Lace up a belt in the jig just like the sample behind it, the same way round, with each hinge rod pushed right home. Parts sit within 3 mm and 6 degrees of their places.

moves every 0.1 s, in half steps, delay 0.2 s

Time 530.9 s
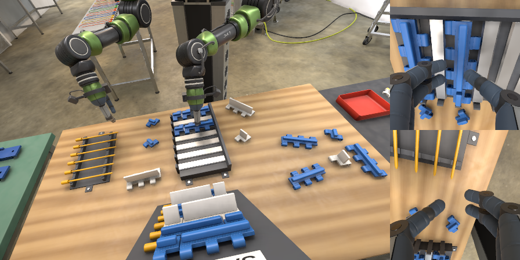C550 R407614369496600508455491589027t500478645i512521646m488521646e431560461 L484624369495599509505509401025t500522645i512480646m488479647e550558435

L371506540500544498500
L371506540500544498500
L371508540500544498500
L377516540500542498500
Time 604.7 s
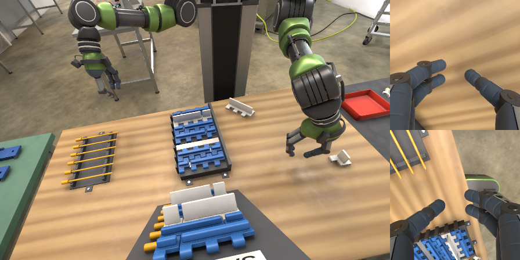C550 R413597384500600509506491599027t500478645i512521646m488521646e479558450 L571624325489599501595511469026t500522646i512479647m488479647e572560415

L644504503502450496500
L620512505502458496500
L592518502502468496500
L554518503502480498500
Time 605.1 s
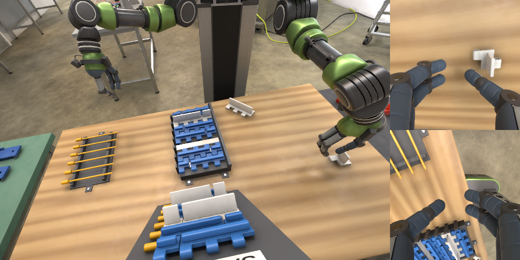C550 R413597384500600509506491599027t500478645i512521646m488521646e479558450 L597625325490599499599510501026t500522646i512479647m488479647e573560410

L526510500500490498500
hold
hold
hold
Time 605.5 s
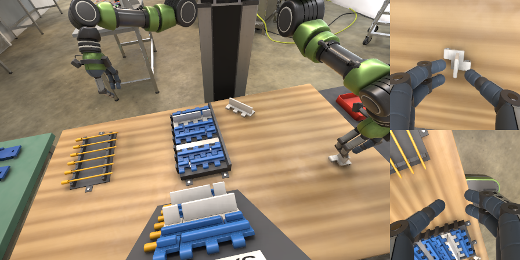C550 R413596384500600509506491599027t500478645i512521646m488521646e479558450 L606627325490600499599510512026t500522646i512479647m488479647e575559407

hold
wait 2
L498500502
hold
hold
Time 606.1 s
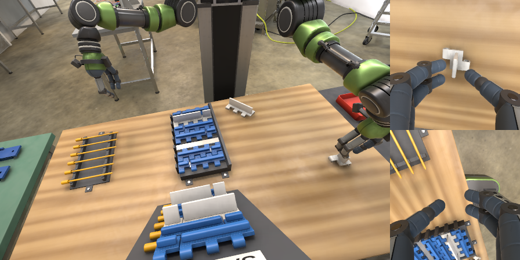C550 R413597384500600509506491599027t500478645i512521646m488521646e479558450 L607627325491600499599509512026t500522646i512479647m488479647e575559407

hold
hold
L500512504500498500500t500495500i500505500m500506500
L498524504
L498530504t500494500i500505500m500506500
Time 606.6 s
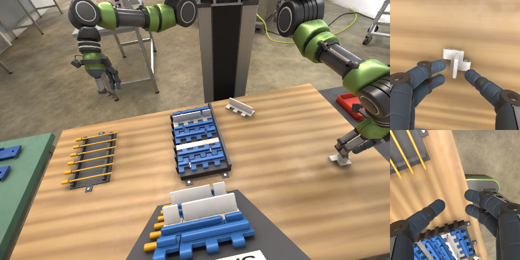C550 R413597384500600509506491599027t500478645i512521646m488521646e479558450 L606628325491600499599509512024t500521646i512480647m488480647e575559407

L498526504t500494500i500505500m500506500
L500516502t500494500i500505500m500506500
L500508502t500494500i500505500m500506500
Lt500494500i500505500m500506500
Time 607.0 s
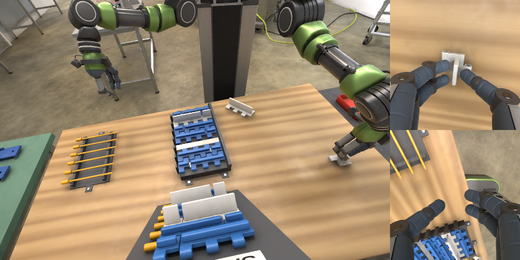C550 R413597384500600509506491599027t500478645i512521646m488521646e479558450 L606632326491600499599509513010t500514646i512486647m488488647e575559407

L498496502t500494500i500505500m500506500
L488478503500506500500t500499499i500501499m500502499
L471460505500514500500t500494497i500504498m500505497
L435452510500524500500t500489494i500508496m500509495
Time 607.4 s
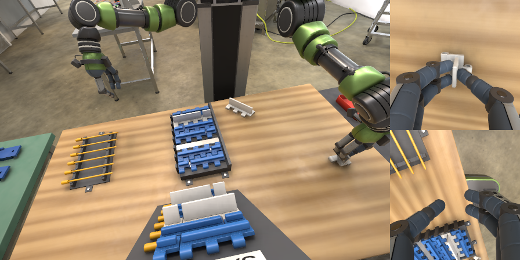C550 R413597384500600509506491599027t500478645i512521646m488521646e479558450 L606632326491600499599509513003t500510647i512489647m488491648e574559407

L400456515500534500500t500486493i500510496m500511495
L372466519500542500500t500487494
L360476522500546500500
L354480521500548500500
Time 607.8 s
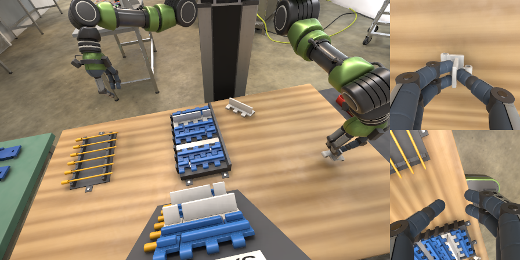C550 R413596384500600509506491599027t500478645i512521646m488521646e479558450 L593625327492600500600508497001t500509645i512490646m488492647e573560413

L352484521500548502500
L350484521500550502500
L350484521500550502500
L349482523500548502500
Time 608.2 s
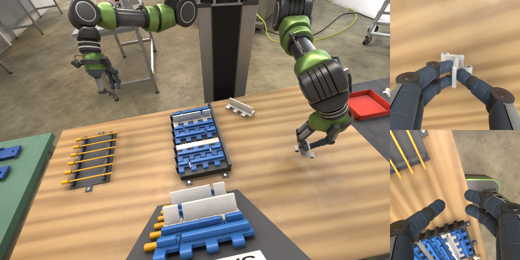C550 R413597384500600509506491599027t500478645i512521646m488521646e479558450 L569622330493600502595508471001t500509645i512490646m488492647e573560419

L349484523502548502500
L349484523502548504500
L350484521502548504500
L350482521500548502500
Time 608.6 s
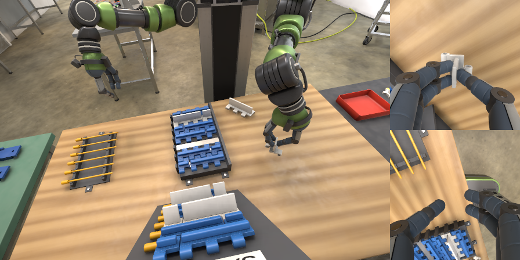C550 R413597384500600509506491599027t500478645i512521646m488521646e479558450 L545620334494600504584508447001t500509645i512490646m488492647e573560418

L350482521500548502500
L350482521500548502500
L350482521502548502500
L350482521502548502500
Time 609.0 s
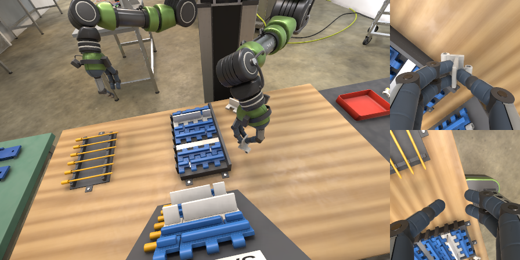C550 R413597384500600509506491599027t500478645i512521646m488521646e479558450 L525617336495600506570508429001t500509645i512490646m488492647e570560414

L349482523500548502500
L351482523500548502500
L351486523500548502500
L356498521500548502500
